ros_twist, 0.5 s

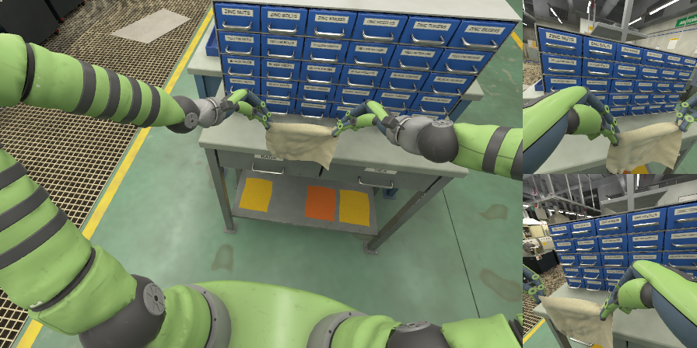R 558 -117 1052, 16 64 -75, 98 0 21, 0, tips 16 33 146, 14 46 146, 7 36 68. L 561 77 1049, 15 -67 -73, -98 0 -21, 0, tips 14 -35 146, 23 -44 145, 6 -37 67. Camera 43 10 1555, 56 9 -82, 15 -99 0

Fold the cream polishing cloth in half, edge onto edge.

right_twist: {linear: {x: 0.000, y: 0.000, z: 0.000}, angular: {x: 0.00, y: 0.00, z: 0.00}}
right_gripper: {position: 0.000}
right_thumb: {thumb_x: 0.000, thumb_y: 0.000, thumb_z: 0.000}
right_index: {index_x: 0.000, index_y: 0.000, index_z: 0.000}
right_middle: {middle_x: 0.000, middle_y: 0.000, middle_z: 0.000}
left_twist: {linear: {x: 0.000, y: 0.000, z: 0.000}, angular: {x: 0.00, y: 0.00, z: 0.00}}
left_gripper: {position: 0.000}
left_thumb: {thumb_x: 0.000, thumb_y: 0.000, thumb_z: 0.000}
left_index: {index_x: 0.000, index_y: 0.000, index_z: 0.000}
left_middle: {middle_x: 0.000, middle_y: 0.000, middle_z: 0.000}
